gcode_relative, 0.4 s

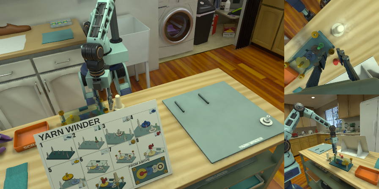R 494 -86 106, 0 0 -100, 37 93 0, 42. Base. Camera 1272 -154 740, -75 25 -61, 36 93 -6

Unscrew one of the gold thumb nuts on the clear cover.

G91 G1 X0.0 Y-1.2 Z-14.9
